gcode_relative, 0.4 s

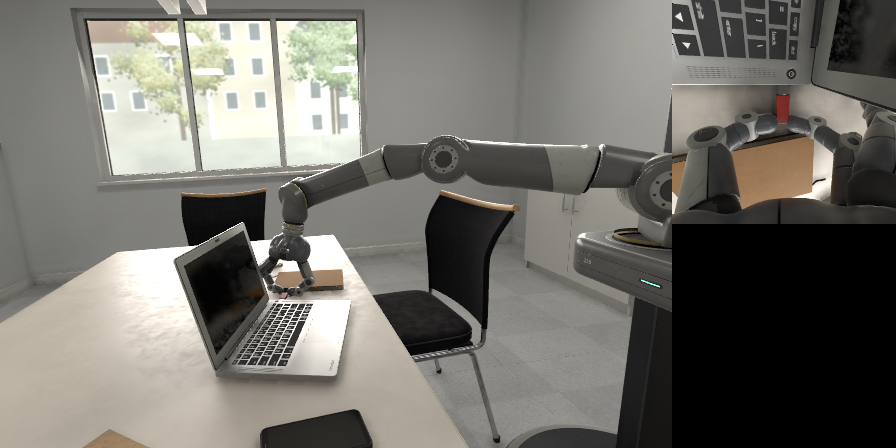R 772 -398 731, 20 2 -98, 94 -28 19, 10, tips 0 -20 158, 30 105 171, 0 14 160, -30 106 171. Camera 750 570 1120, -13 -97 -20, -99 15 -5

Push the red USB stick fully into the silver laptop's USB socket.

G91 G1 X0.8 Y2.0 Z-0.2 A0.0 B0.0 C0.0 S0.0
